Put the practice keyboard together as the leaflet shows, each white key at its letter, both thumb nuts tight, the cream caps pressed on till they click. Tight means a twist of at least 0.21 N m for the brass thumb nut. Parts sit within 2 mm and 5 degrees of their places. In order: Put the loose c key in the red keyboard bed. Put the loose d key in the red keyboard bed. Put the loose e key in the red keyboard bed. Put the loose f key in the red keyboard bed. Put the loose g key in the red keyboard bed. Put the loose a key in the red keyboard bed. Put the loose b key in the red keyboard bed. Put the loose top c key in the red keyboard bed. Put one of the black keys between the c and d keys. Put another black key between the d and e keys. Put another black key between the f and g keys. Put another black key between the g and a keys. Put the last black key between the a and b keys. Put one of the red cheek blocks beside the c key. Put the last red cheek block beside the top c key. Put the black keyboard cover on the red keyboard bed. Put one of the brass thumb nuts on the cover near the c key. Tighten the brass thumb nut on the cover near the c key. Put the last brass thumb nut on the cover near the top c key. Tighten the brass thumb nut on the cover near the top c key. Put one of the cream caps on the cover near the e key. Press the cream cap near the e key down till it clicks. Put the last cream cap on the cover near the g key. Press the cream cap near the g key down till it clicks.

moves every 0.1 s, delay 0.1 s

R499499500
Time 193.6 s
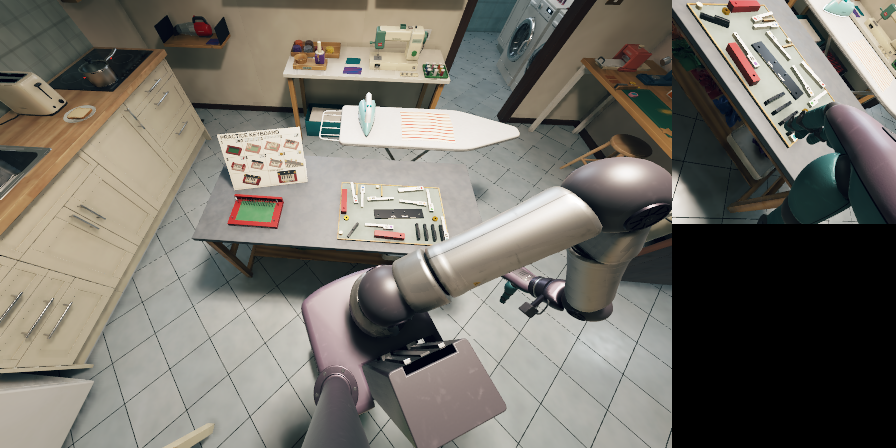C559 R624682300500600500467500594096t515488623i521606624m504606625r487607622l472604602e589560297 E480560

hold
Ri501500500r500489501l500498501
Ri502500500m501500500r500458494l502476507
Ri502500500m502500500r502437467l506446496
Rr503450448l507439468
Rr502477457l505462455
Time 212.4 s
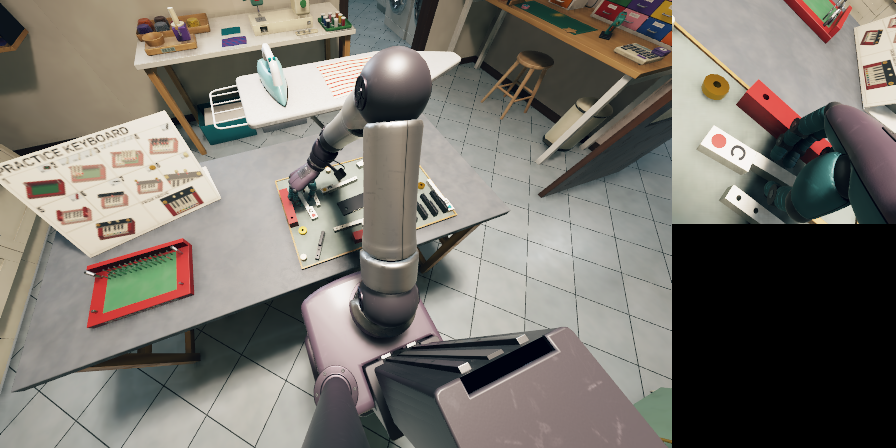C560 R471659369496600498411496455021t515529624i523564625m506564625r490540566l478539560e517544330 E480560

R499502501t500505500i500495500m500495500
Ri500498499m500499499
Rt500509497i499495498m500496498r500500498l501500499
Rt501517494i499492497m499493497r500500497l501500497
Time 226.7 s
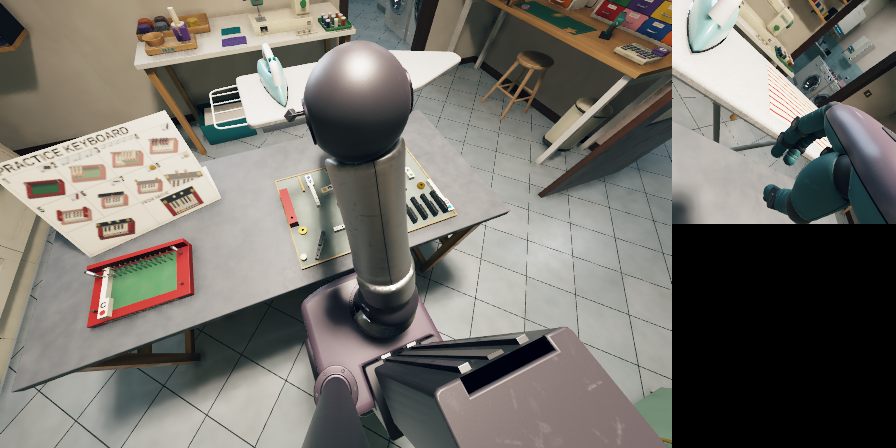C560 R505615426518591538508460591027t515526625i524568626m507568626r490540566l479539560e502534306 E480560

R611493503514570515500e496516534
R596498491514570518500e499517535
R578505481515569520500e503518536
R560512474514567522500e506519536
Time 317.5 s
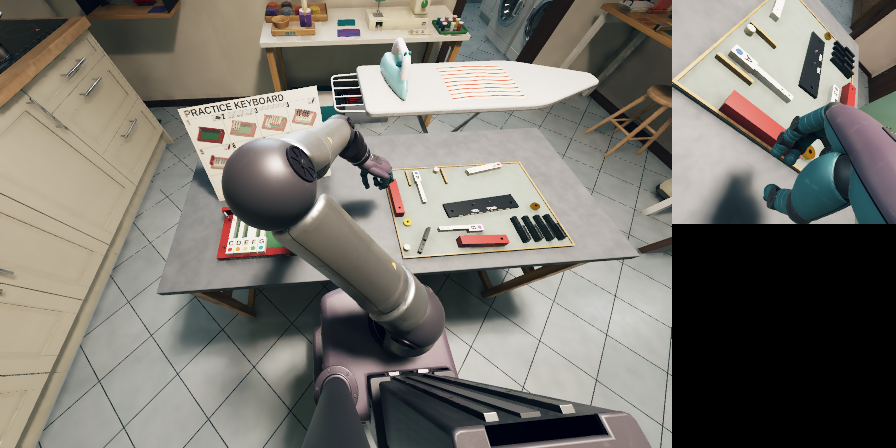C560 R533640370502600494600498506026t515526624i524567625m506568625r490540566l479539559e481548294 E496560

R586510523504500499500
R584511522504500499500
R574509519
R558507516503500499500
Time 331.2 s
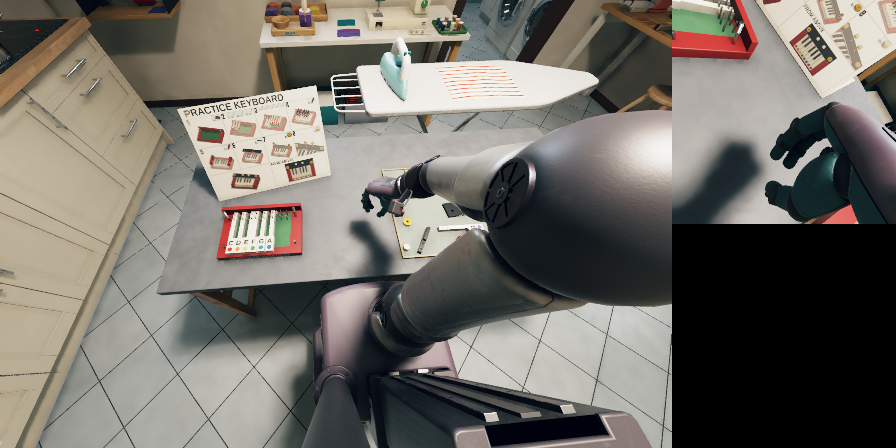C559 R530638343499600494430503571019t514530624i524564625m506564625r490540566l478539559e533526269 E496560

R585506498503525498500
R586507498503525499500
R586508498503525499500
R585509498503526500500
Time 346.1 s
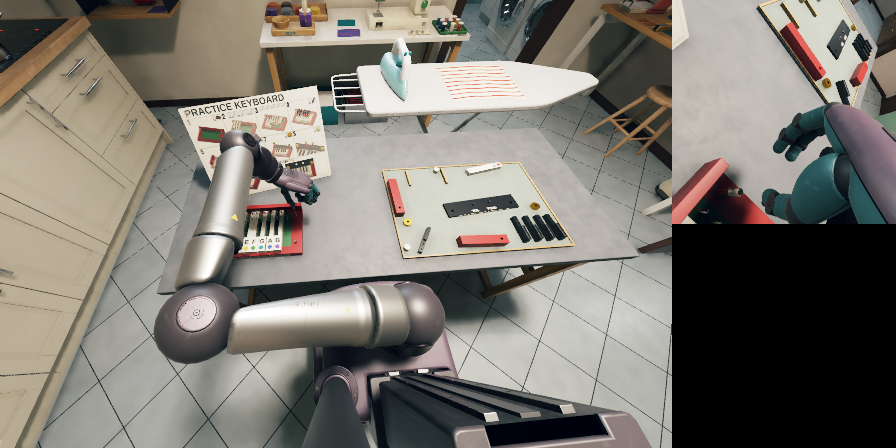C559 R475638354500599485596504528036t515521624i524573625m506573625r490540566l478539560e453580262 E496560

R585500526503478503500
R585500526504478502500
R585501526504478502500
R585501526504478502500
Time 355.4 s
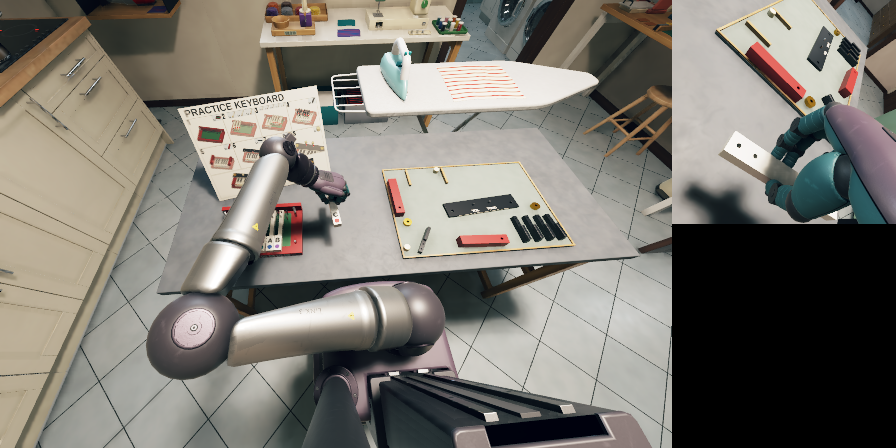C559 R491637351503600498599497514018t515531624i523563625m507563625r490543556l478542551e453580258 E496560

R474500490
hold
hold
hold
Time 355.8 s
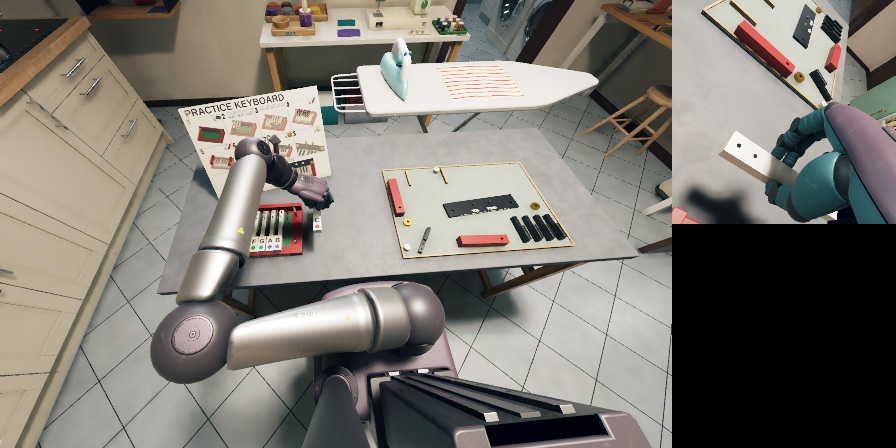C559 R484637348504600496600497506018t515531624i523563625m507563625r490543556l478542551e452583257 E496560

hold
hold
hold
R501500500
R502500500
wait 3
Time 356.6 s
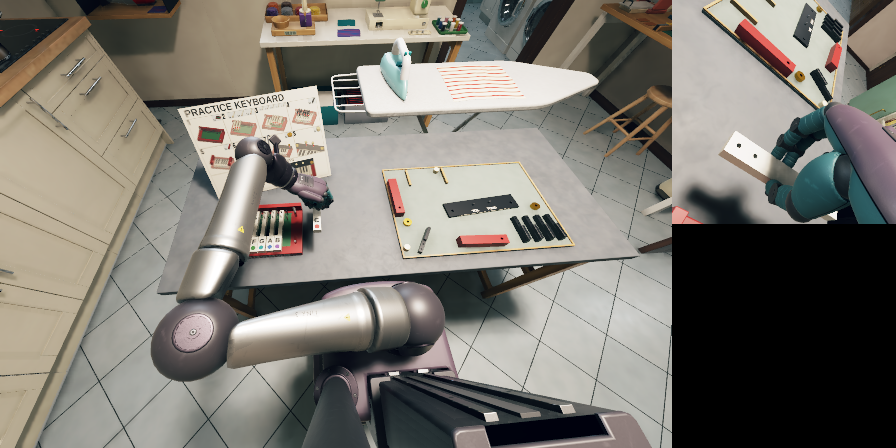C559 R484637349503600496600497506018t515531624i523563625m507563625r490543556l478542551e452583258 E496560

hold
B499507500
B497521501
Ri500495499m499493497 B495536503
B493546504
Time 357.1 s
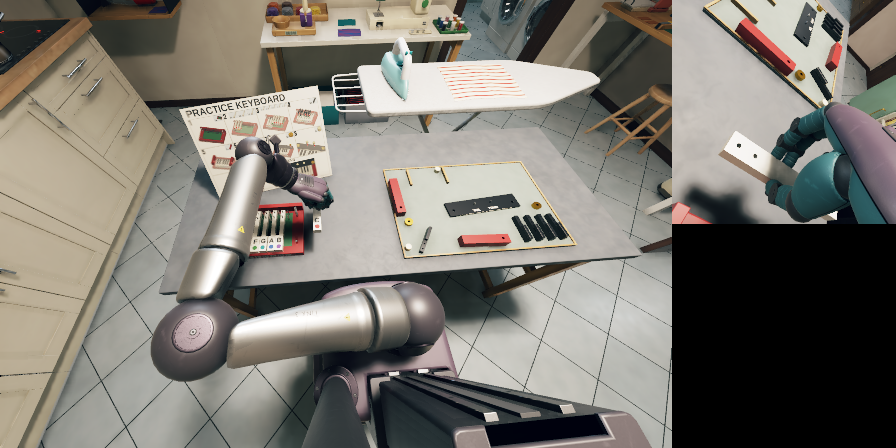C560 R483637348503600495600497506018t515531624i523563625m507563625r490543556l478542551e451583257 E496560

B493548503
B494541502
B496527502
hold
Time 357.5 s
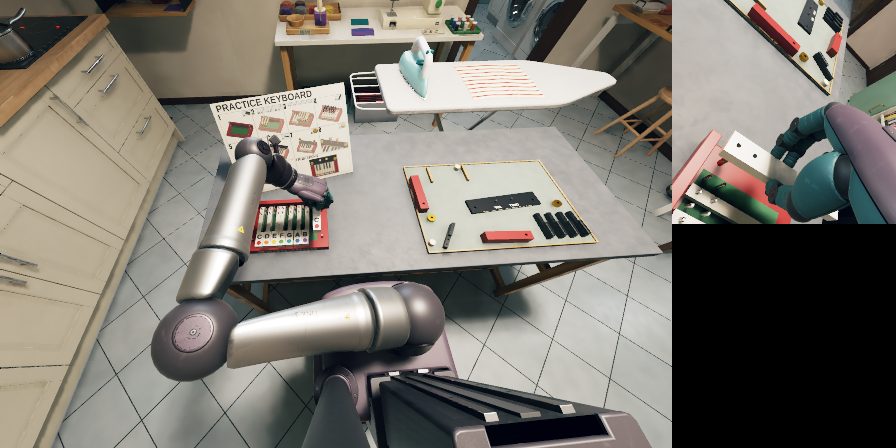C559 R484637349504600496600497506018t515531624i524564625m506563625r490543556l478542551e452583258 E496560

hold
Rt501513497m499493498
hold
hold
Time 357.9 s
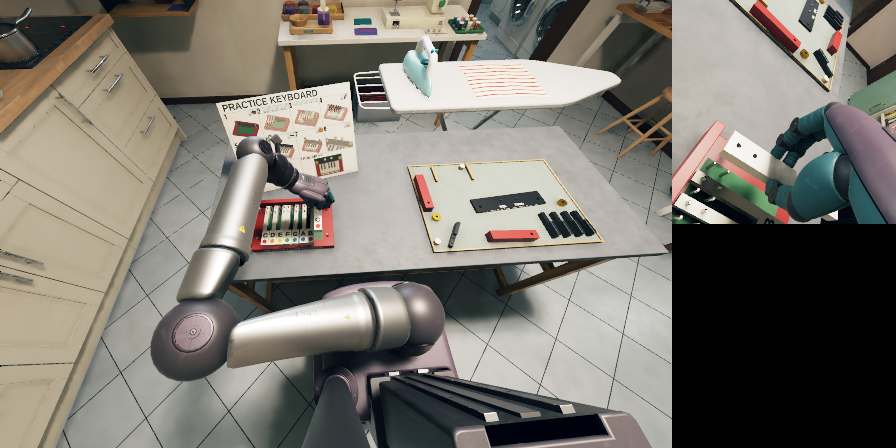C559 R484637349503600496600497506018t515531624i524564625m506563625r490543556l478542551e452583258 E496560

Rt500511497i500496499m500494498
Rt500509497
Rt500508497i500497499m500495498
Rt500508498
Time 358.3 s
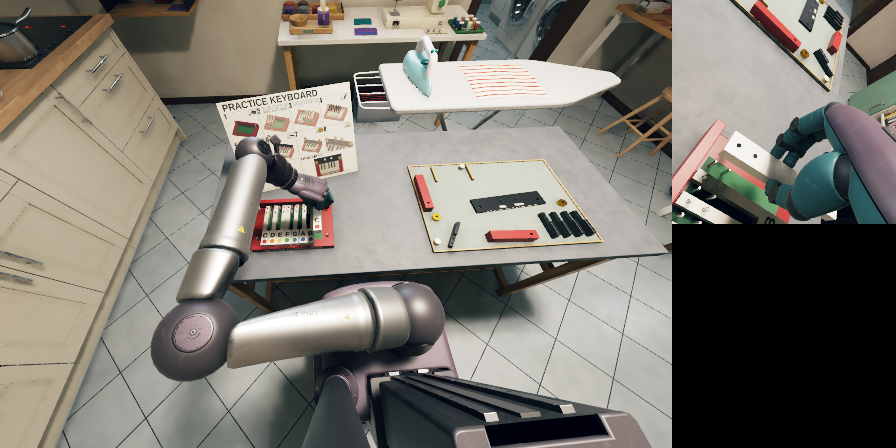C559 R484637349503600496600497506018t515531624i524564625m506564626r490543556l478542551e452583258 E496560

hold
Rt501511497i499496499m500494498
Rt501512497
Ri499495499m500493498
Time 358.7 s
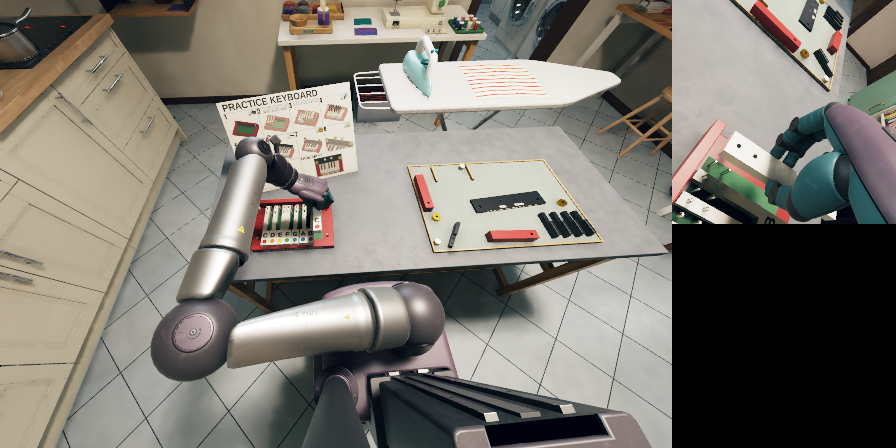C559 R484637349503600496600497506018t515530624i524564625m506563626r490543556l478542551e452583258 E496560

R501502499
R501511500499501499500t500510497
R500521500i500496499m499494497
R500528500t500509498i500497499
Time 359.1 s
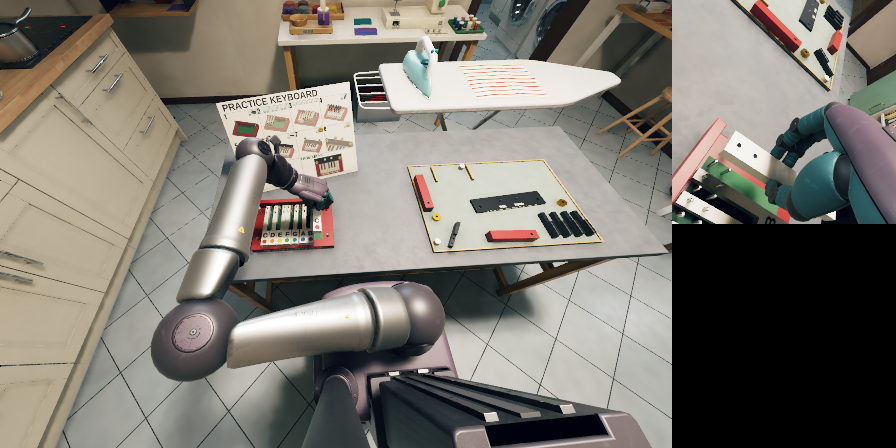C559 R484638348504600495600497506018t515530624i524564625m506563626r490543556l478542551e452583258 E496560

R500527499m499495498
R501518499
hold
R501502500500500500500
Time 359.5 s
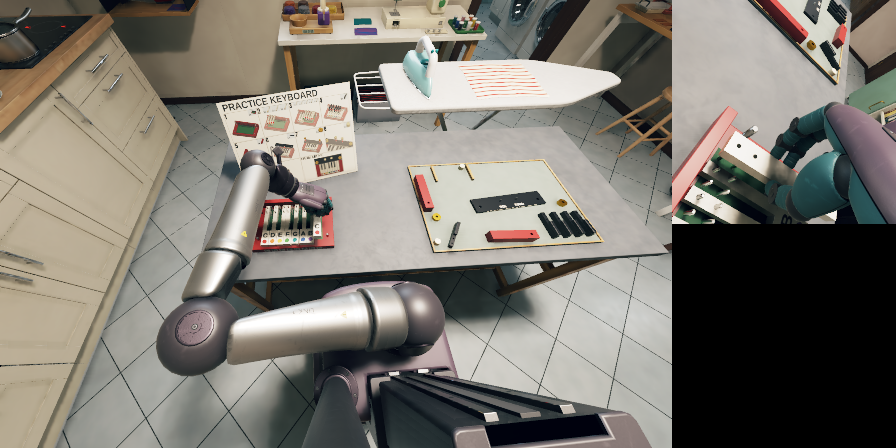C559 R484647348504600495600496506019t515530624i524564625m506563626r490543556l478542551e451587259 E496560

R501500499
Rt500508498
hold
Rm500496499
Rl500500501
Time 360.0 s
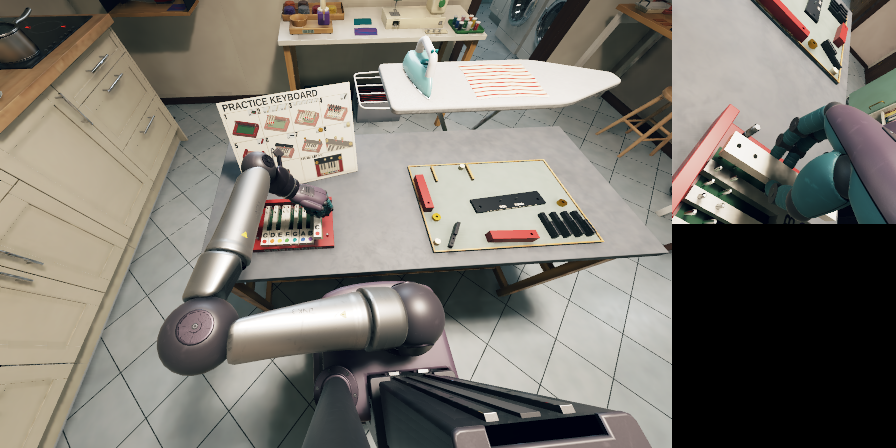C559 R484647348505600494600496506019t515530624i524564625m506563626r490543556l478542551e451587259 E496560

R501501500501499500500
R501503500
R501504500t501507498i500498500m500495498
R501504500r500500501
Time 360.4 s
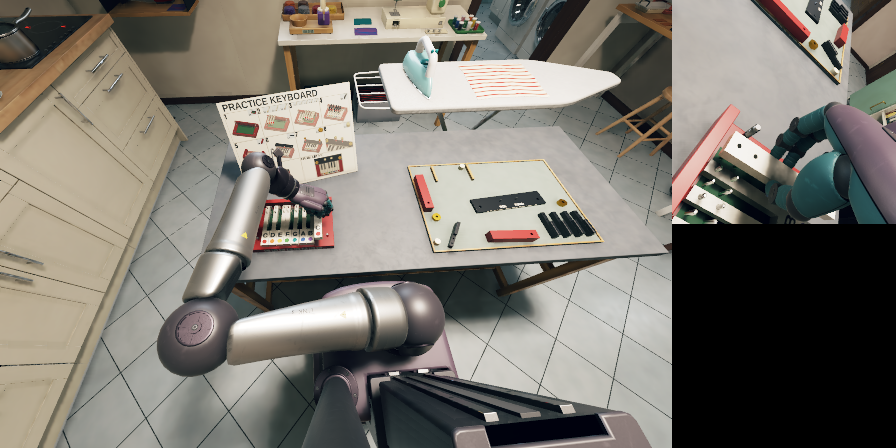C559 R484648349505600495600496506019t515530624i524564625m506564626r490543556l478542551e450588259 E496560

R501503500
R501503500i499497499m500496498
hold
hold
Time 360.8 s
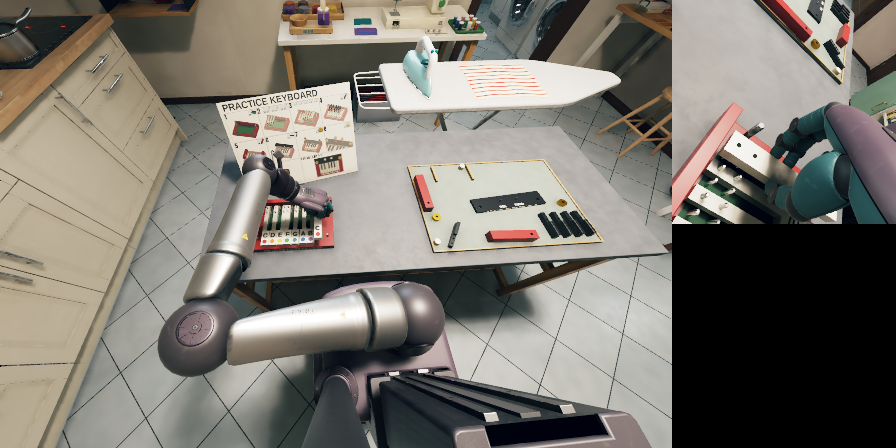C559 R484649349505600495600496506019t515530624i524564625m506563626r490543557l478542552e450588259 E496560

Rt500509498i500496499m500495498
Rt500510497r500500499
hold
Ri499496499
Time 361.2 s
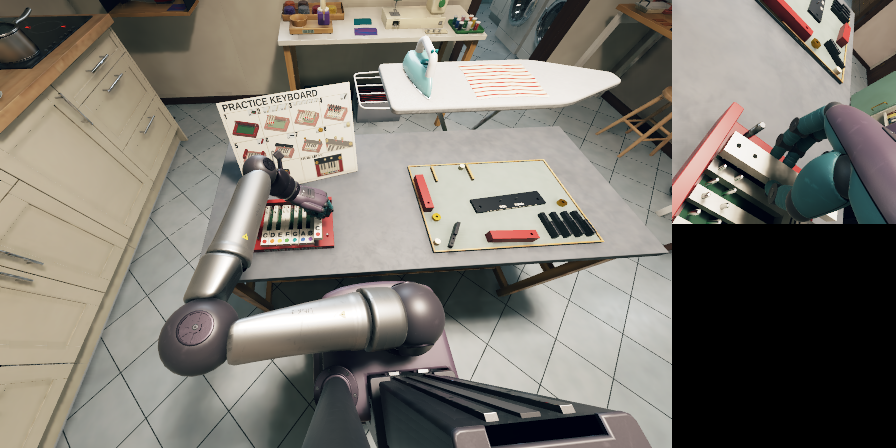C559 R484649349505600495600496506018t515530624i524564625m506563625r490543556l478542551e450588259 E496560

R501501499501499499500m500494498
R502503499502498499500t501511497
R502505498503498499500i499495499l501500499
R501506499
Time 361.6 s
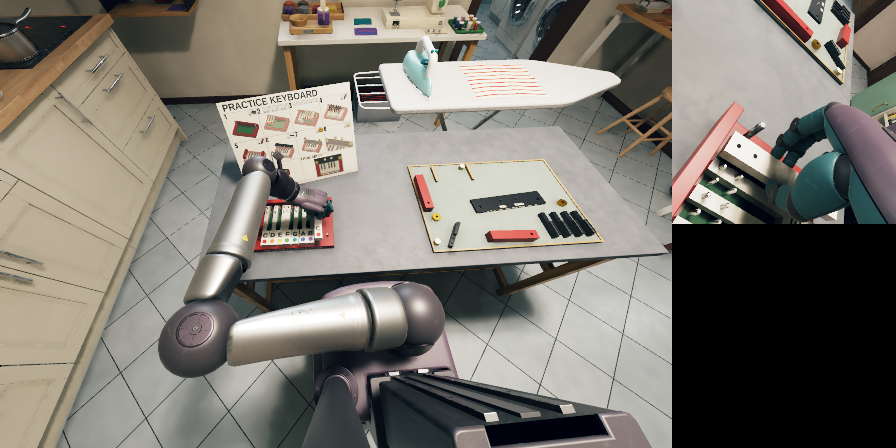C559 R484650349506600496600495507018t515530624i524564625m506563626r490543556l478542551e450589258 E496560

R500506499502501500500
R500505499501502500500
Rt501510498
Rt501509498i500496499m499495498
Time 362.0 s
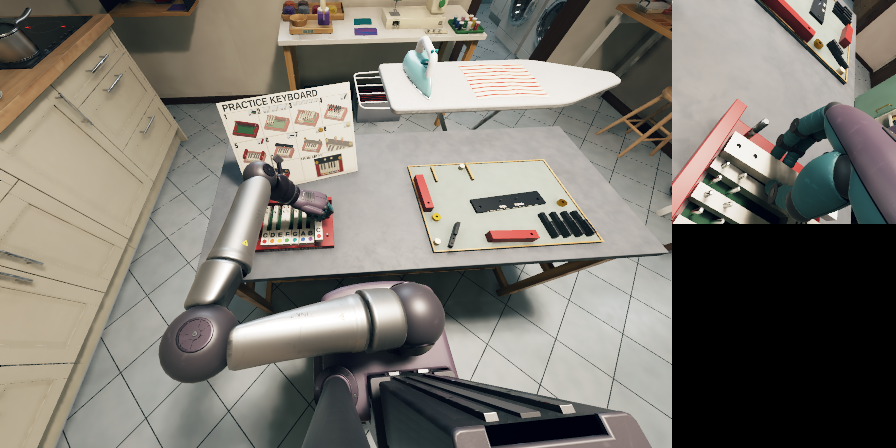C559 R484652348506600499600494507018t515530624i524564625m506563626r490543556l478542551e450591257 E496560

R500500500500502500500t500504499i500498499m500498499
R499499500t500500499i500501500m500501500
R499499500500502500500t500498500i500503500m500503500
Rt500498500m500503500
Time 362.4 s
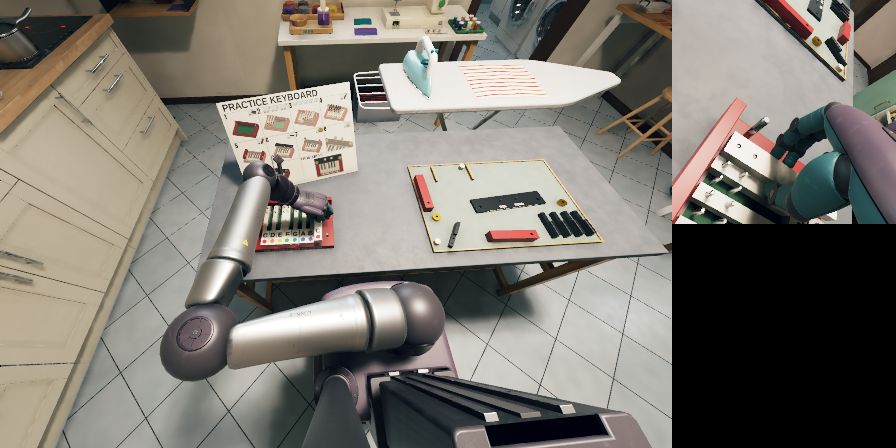C559 R484652349506600498600494505021t515529624i524565625m506565626r490543556l478542551e450591257 E496560

R500496499t500498500
R501491499r500499502l500499501
R501487499r500500504l500498505e501497498
R501485500r500499503l500499504e501497499
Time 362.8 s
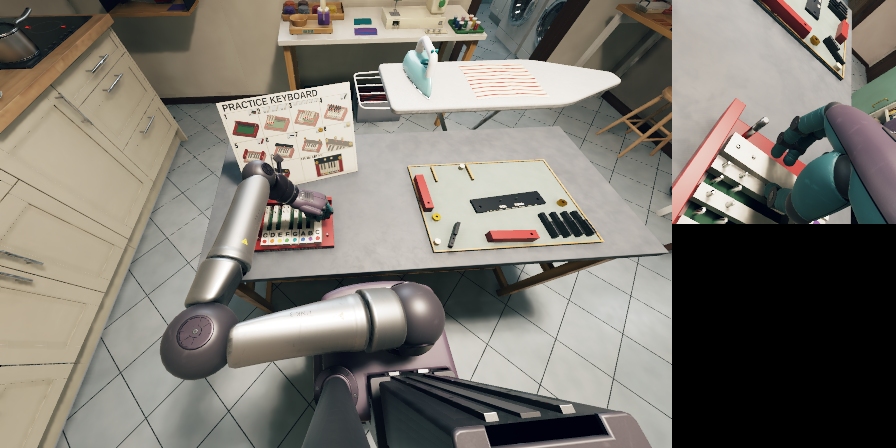C559 R483651348506600498600494504025t515527624i524567625m506567626r490543556l478542551e450590257 E496560

R497488502497500501500r500498506l501498504
R493493506493501502500l501499504
R489498508489501504500r500500503l501499504
R488501510487501504500r500500502l500500503
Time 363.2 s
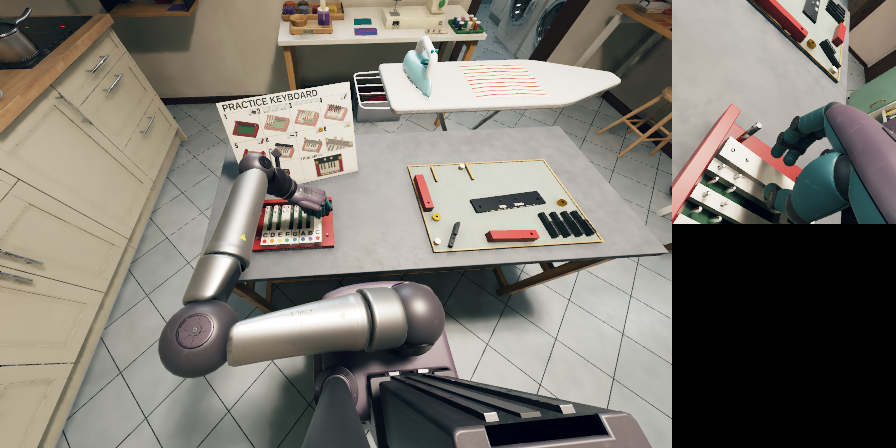C559 R482647349505600494600495504025t515527624i524567625m506567626r490540563l479539557e450588262 E496560

R490504508489500503500r500500502
R494508505
R498510501497500501500
R500509499r500500501
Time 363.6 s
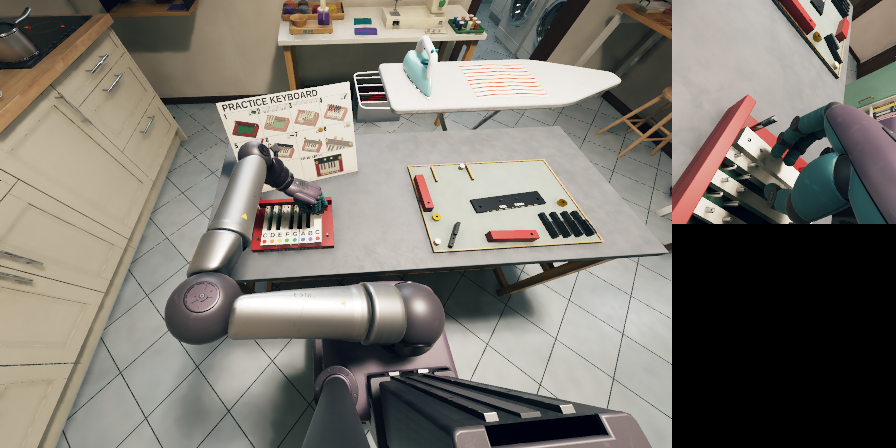C560 R479648351502599483600499504025t515527624i524567625m506567626r490541565l479539559e450586268 E496560

R501508499
R501508499
hold
R501503499
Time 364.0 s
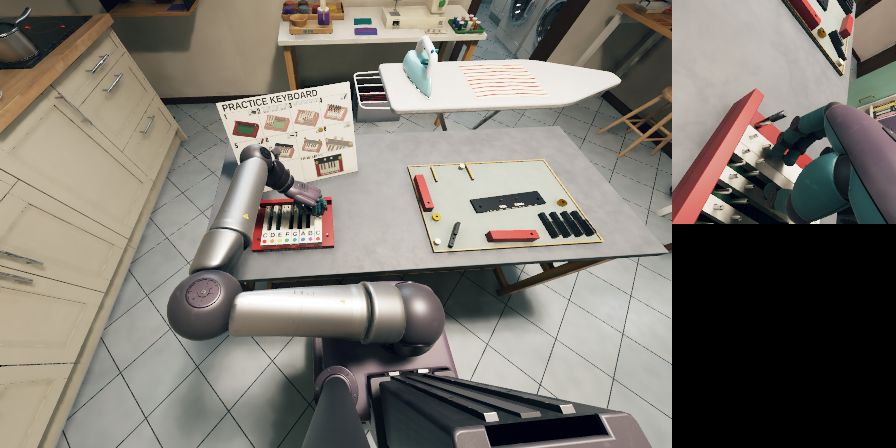C559 R478652351501598482600499504025t515527624i524567625m506567626r490541566l479539559e450587269 E496560

hold
hold
hold
R501486500
R504471500i500501500
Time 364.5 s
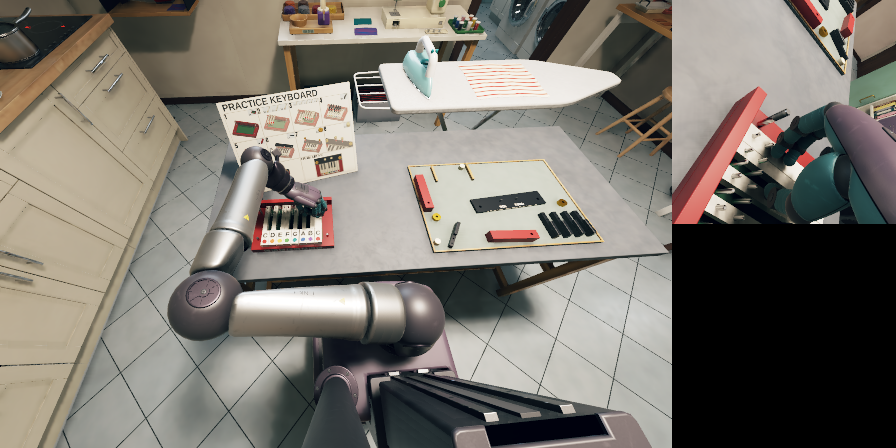C559 R478653351501598482600499504025t515527624i524567625m506567626r490541566l479539559e450588269 E496560

R515459499501502500500e506482497
R530458497501504500500i499500500m500499499e507481497
R552469494502507499500t501504500i499497500m500497499r500500499l500500499e505486499
R570483491503509498500t500499500i499500500m500499500r499500500l501500500
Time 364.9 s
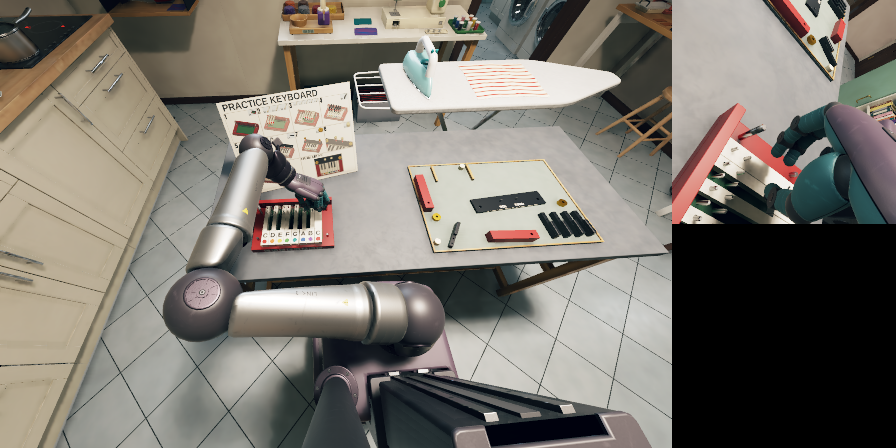C559 R482642351501599483600499502025t515527624i524567625m506567625r490541566l479539559e452583268 E496560

R583494490503510498500t500503500i500498500m500498500r500500499
R588499489503511498500t500499500i501500500m500501500r500500501l500500501
R589500489503511498500e503495524
R589501489503512497500
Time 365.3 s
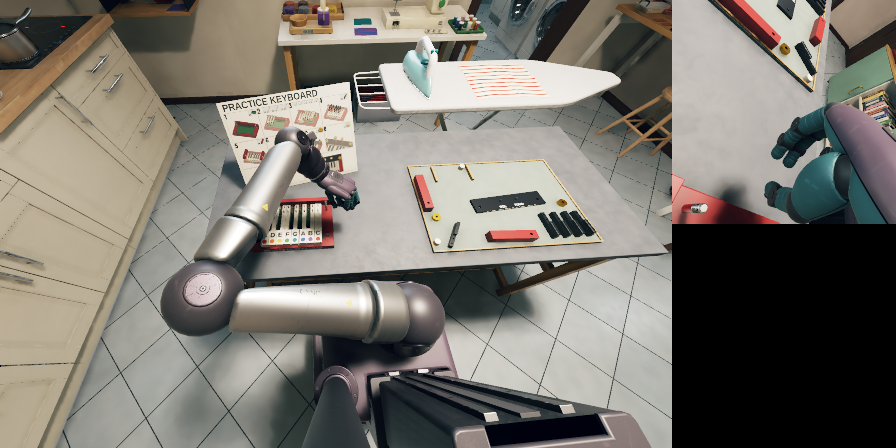C559 R506638348501599486600498491021t515529624i523565625m506565625r490540566l479539559e453579271 E496560

R589501489504512497500
R590502489504512497500
R590503489504511498500
R590504489504511498500
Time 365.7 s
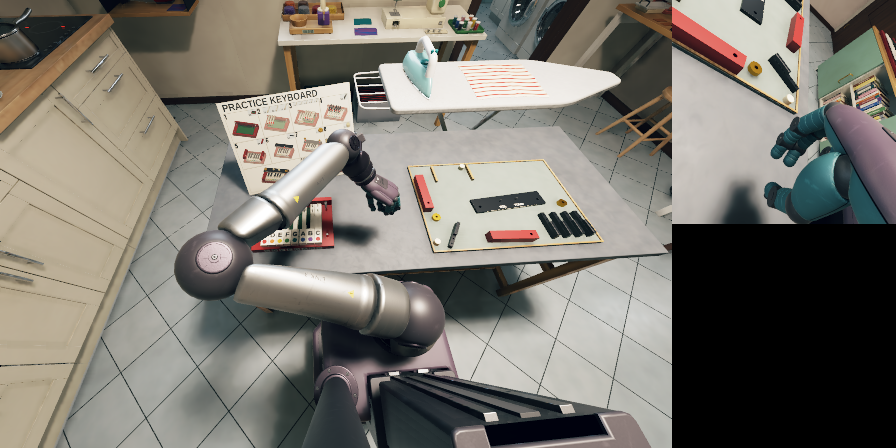C559 R539639344501599490597496476023t515528624i524566625m506566625r490540566l478539560e457576287 E496560

R589505489504512498500
R589506489504512498500
R589507490504512498500e543495572
R588508490503511498500e551496570
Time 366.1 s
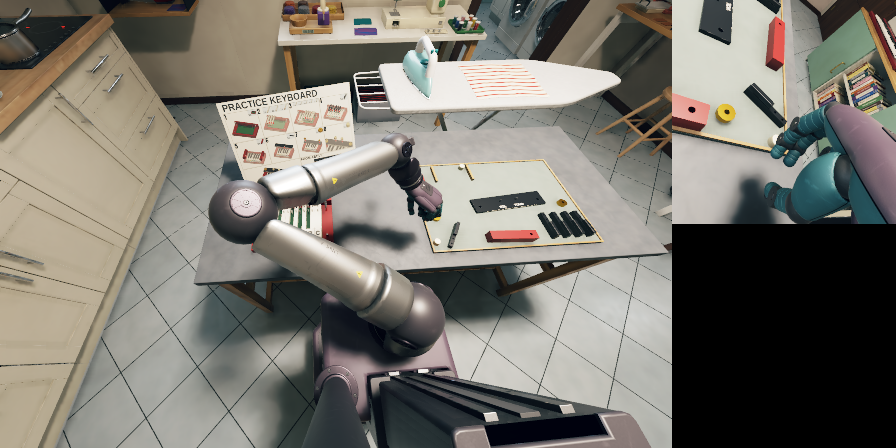C560 R567640341501600494593496464023t515528624i524566625m506566625r490540566l478539560e468572309 E496560

R578507491503510498500
R563506492503508498500
R540503495
R521502497
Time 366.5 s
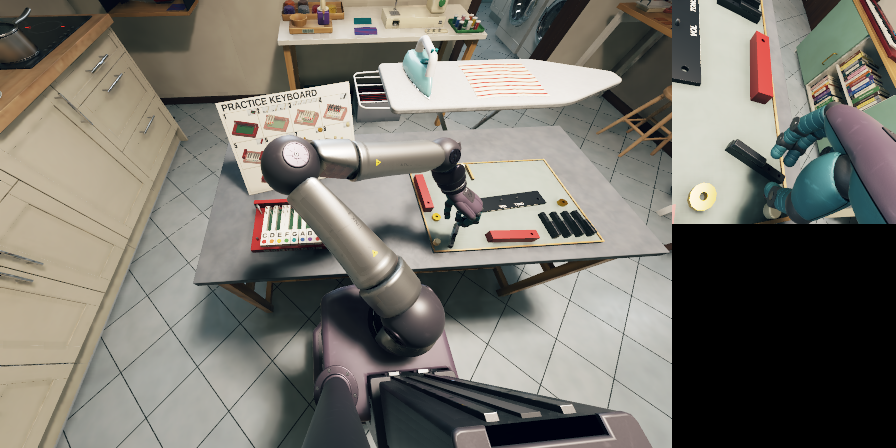C560 R591642337502600496588496454023t515528624i524566625m506566625r490540566l478539560e483570325 E496560

hold
hold
hold
hold
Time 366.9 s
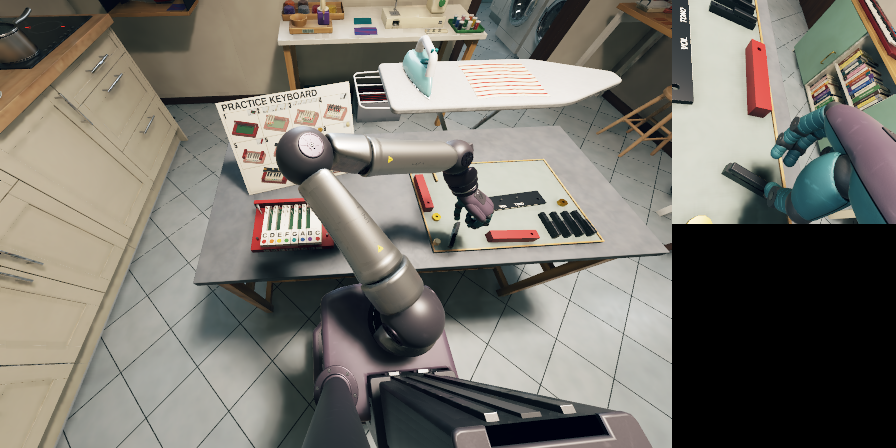C560 R594643337503600497588496453023t515528624i524566625m506566625r490540566l478539560e485570326 E496560

R501510497500501500500
R501520495501501499500
R501528495
R500528496
R500526498
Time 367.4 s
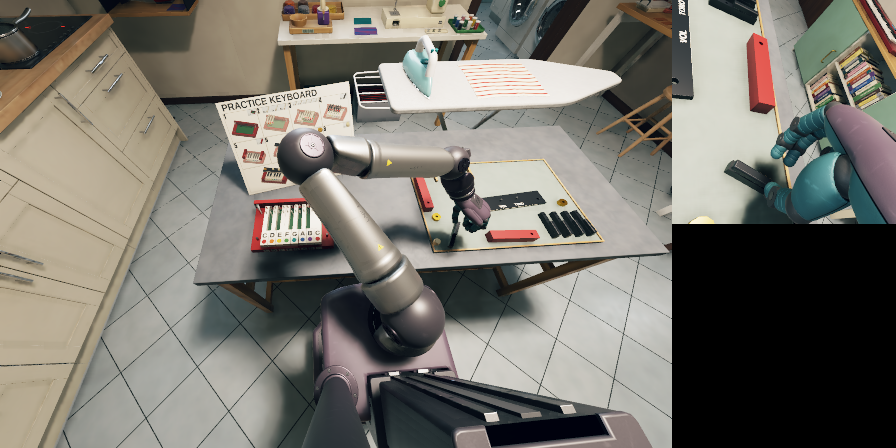C560 R595649336504600498588495452023t515528624i524566625m506566625r490540566l478539560e485573328 E496560

R500524498t500504500i500495500m500496500
R500517499
R500510499i500495500m500496500
Rt500503500i500495500m500496500
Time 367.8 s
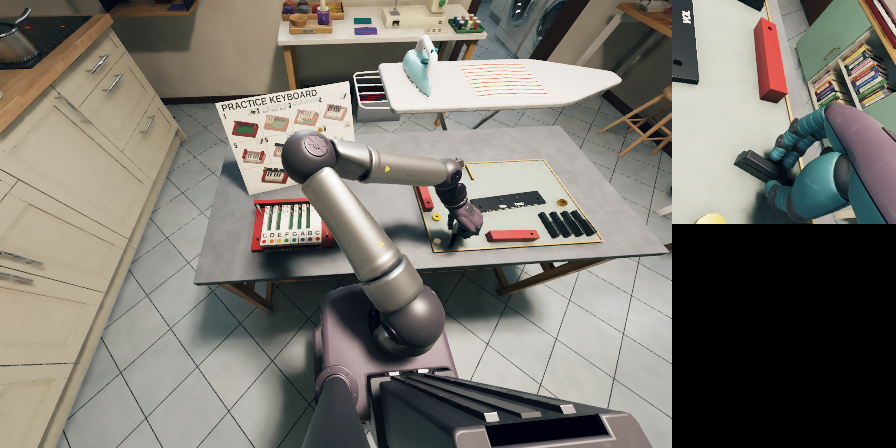C560 R594656336504600498588495452017t515531624i524562625m506563625r490540566l478539560e486575330 E496560

R501501499t500503500i500495500m500496500
Ri500494500m500496500
Rt500503500i500494499m500496500
Rt500499500i499499499m500495500
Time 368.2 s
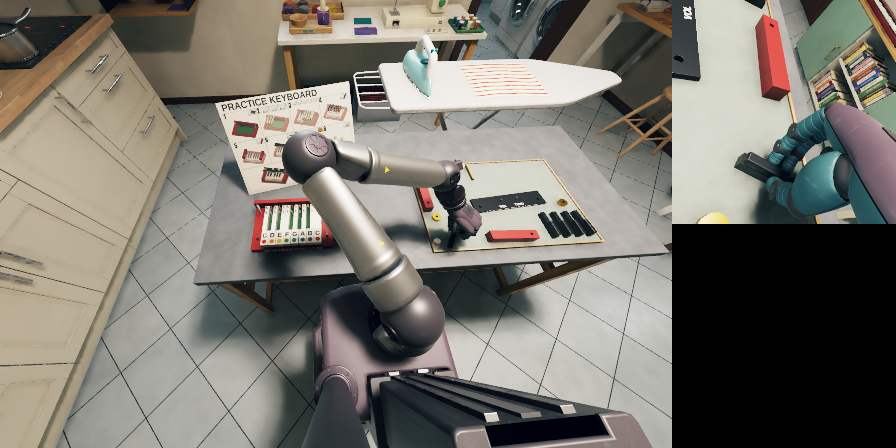C560 R594657336504600498588495452009t515533624i524556626m506558625r490540566l478539560e486575331 E496560

Rm500495500
Rt500505499i499497499m500499499r500500499l500500499
R501498499t501512497i499494499m500499498r500500497l501500498
R501488499t501515495i499493498m500497497l501500497
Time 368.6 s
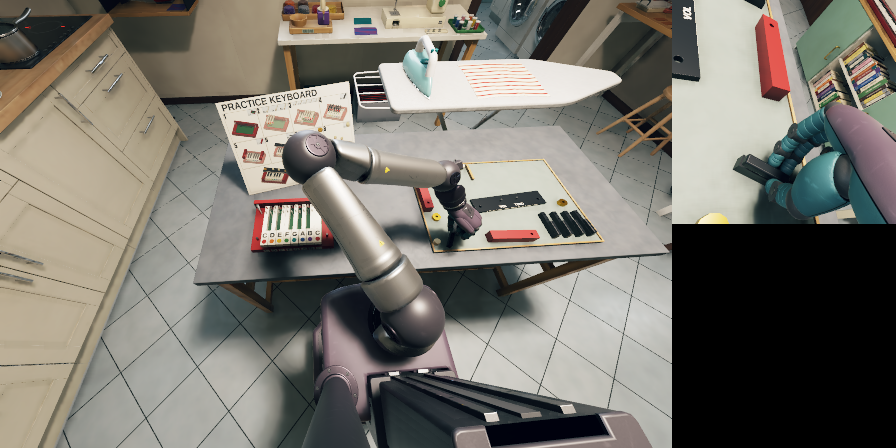C560 R594657336504600498588495452008t515532624i523555625m506555626r490540566l478539560e486575331 E496560

R501476500t501513496r500500497
R501467500i498492497m499494497r500500497l501500497
R501465500r500500497
R501474499m499494498r500500497l501501498
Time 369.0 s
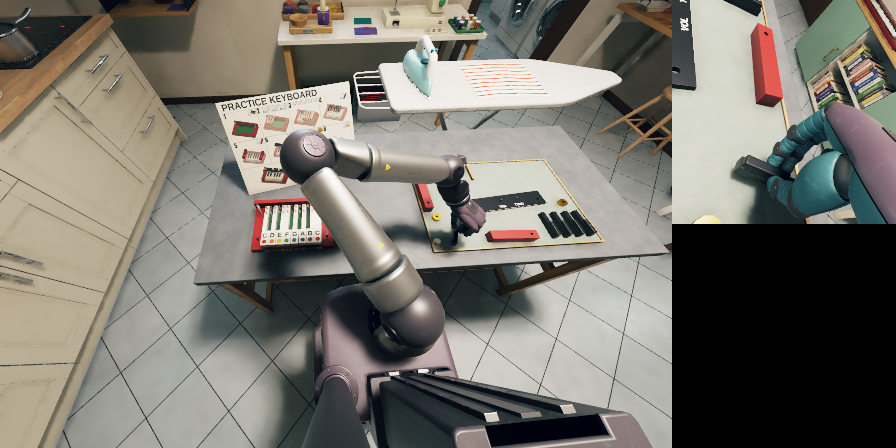C560 R594651336504600498588495452006t515535624i524554625m507557625r490540563l479539556e485573328 E496560

Rt502512496r500500497l500500498
hold
Rr500501497l500500498
hold
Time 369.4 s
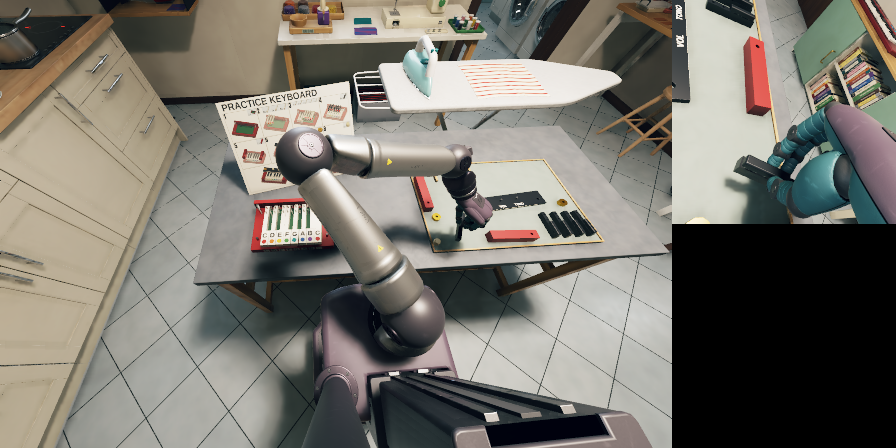C560 R595644336504600498588495452006t515534624i523554625m506556625r490540559l479539554e485570326 E496560

hold
Rt502513496r499501499l500501499e502495499
Re508482494
Re515470488
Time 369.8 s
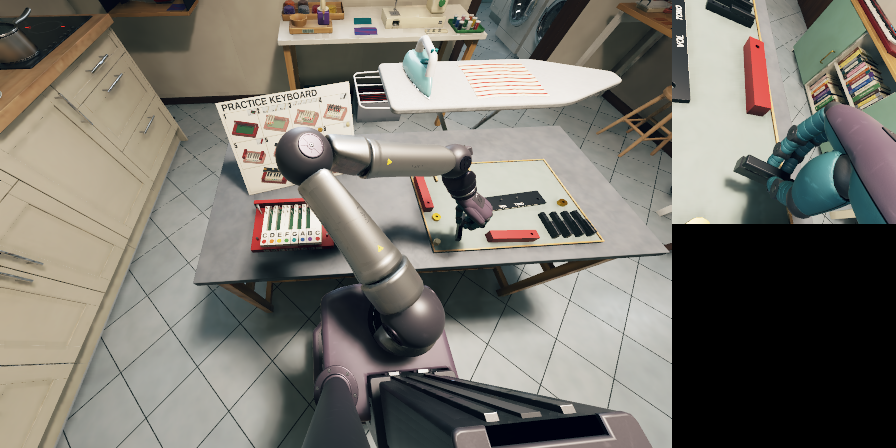C560 R595645336504600498588495452006t515534624i523554625m506556625r490542557l479540552e485569326 E496560

Rr500501499l500501499e520463484
Re523462482
Re524464482
Re526466482
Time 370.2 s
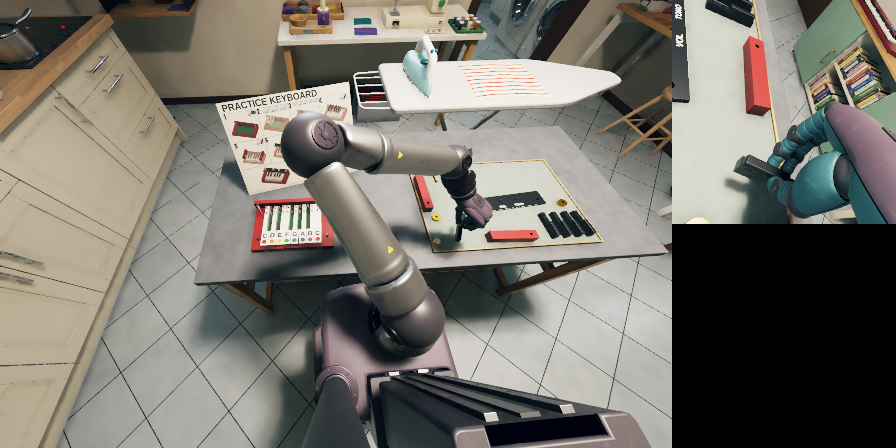C560 R595645336504600498588495452006t515534624i523554625m506556625r490542556l478541551e490560322 E496560

Re527468482
Re528470482
Re529473482
Re530475482
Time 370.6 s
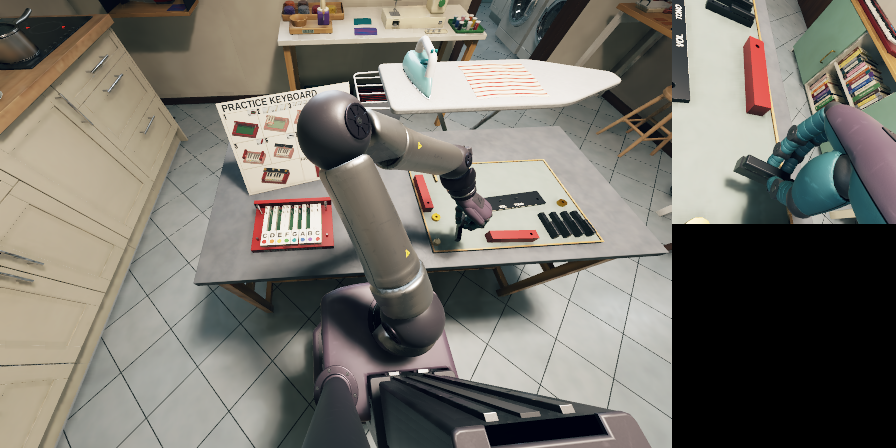C560 R595645336504600498587495452006t515534624i523554625m506556625r490542556l478541551e499549316 E496560

Re531476482
R500499500e532478482
Re532480483
Re532482483
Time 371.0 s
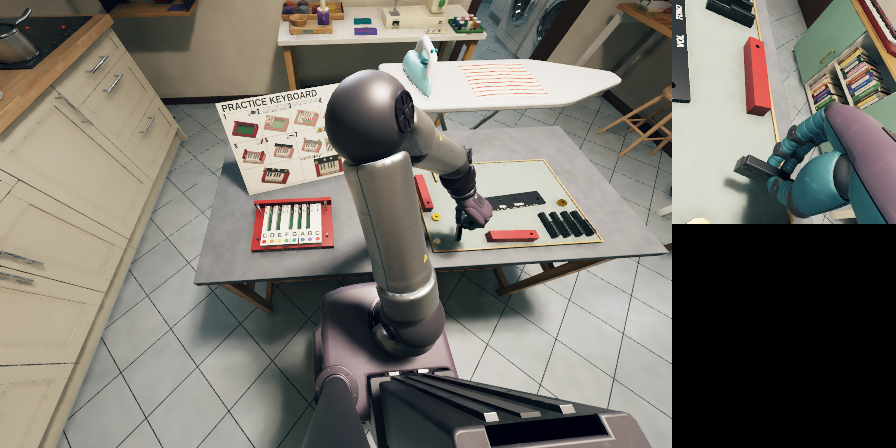C560 R594645336504600498588495452006t515534624i523554625m506556625r490542556l478541551e508540309 E496560

Re532484484
Re532486484
Re531488485
Re530490486
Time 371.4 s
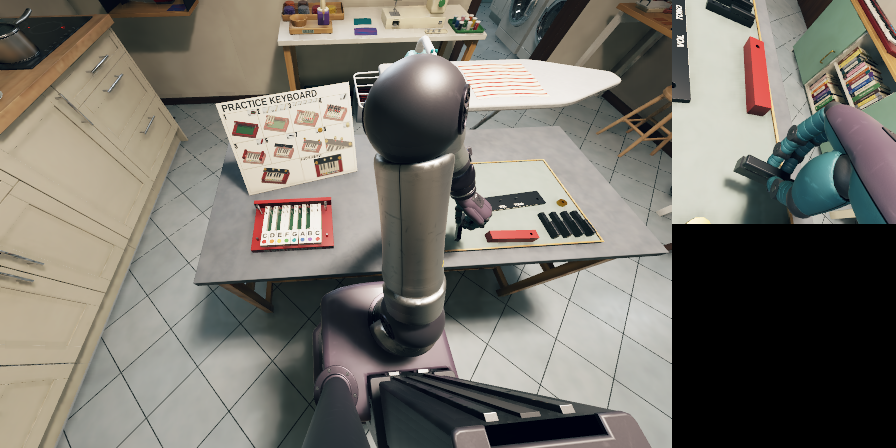C560 R594645336504600498588495452006t515534624i523554625m506556625r490542556l478541551e519535304 E496560

Re528492487
Re527493488
Re525495488
Re524496489
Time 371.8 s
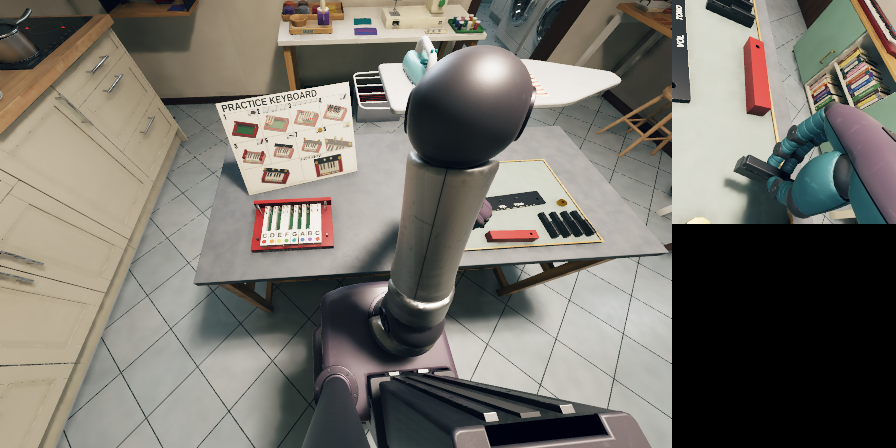C560 R594645336504600498587495452006t515534624i523554625m506556625r490542556l478541551e528532299 E496560

Rt503512496i498491497m500496498r500501500e523497490
Re523497490
Re522498491
Re522498491
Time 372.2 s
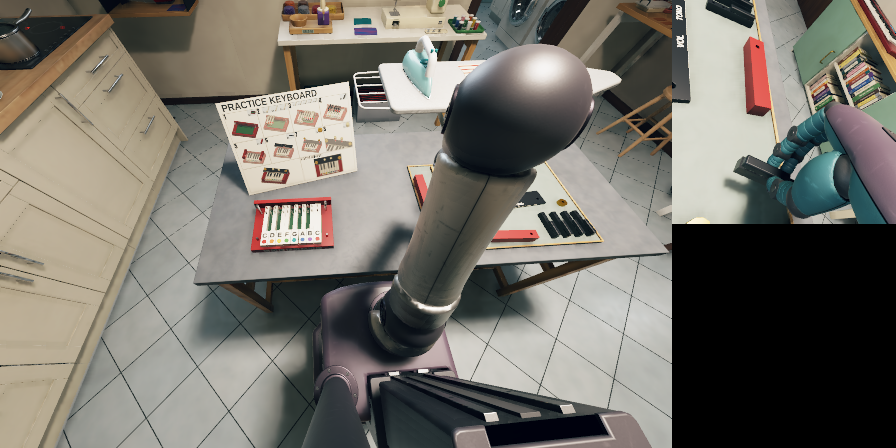C560 R594645336504600498587495452006t515534624i523554626m506556625r490543556l478541551e536530296 E496560

R493498500500495500500
R481495500500487501500
R463491501499475502500
R445488502499463502500
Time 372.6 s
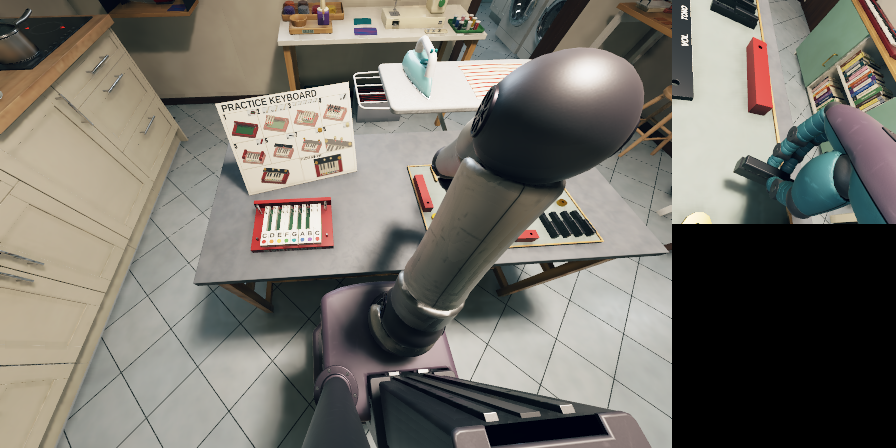C560 R592644336504600498590496456006t515534624i523554626m506556625r490543556l478541551e540529292 E496560

R434486503499455502500
R428486503498450503500
R426487503498449503500
R426488503499449503500
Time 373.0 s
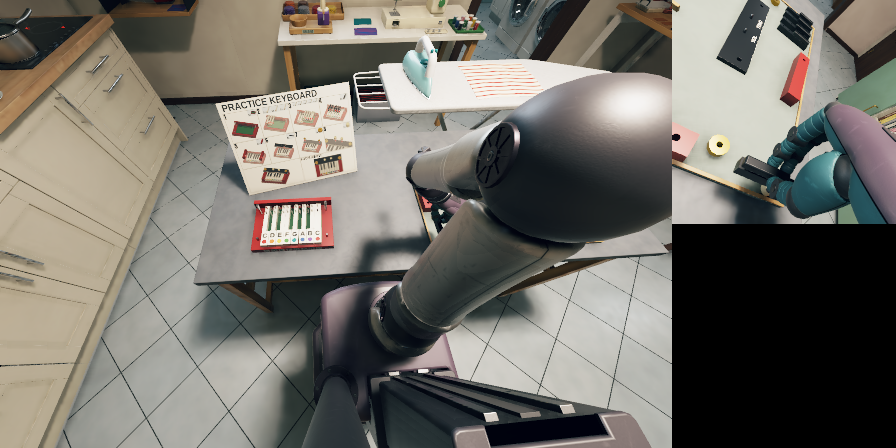C559 R570640338502600498600498508006t515534624i523554626m506556625r490543556l478541551e533526270 E496560

R426490503499449503500
R426491503499449504500
R426493503499449504500
R426494504500449504500
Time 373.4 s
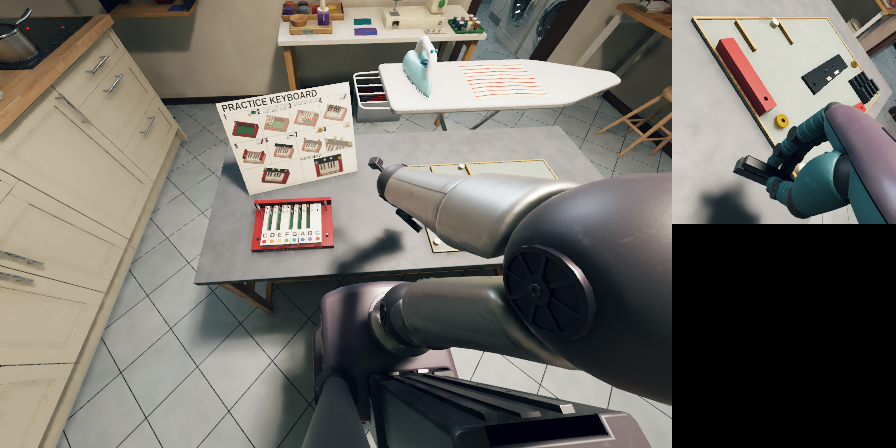C559 R548637340501600497583500555006t515534624i523554626m506556625r490543556l478541551e533526258 E496560

R425496504500449504500
R425497505500448504500
R425498504500448505500
R425498505501449505500
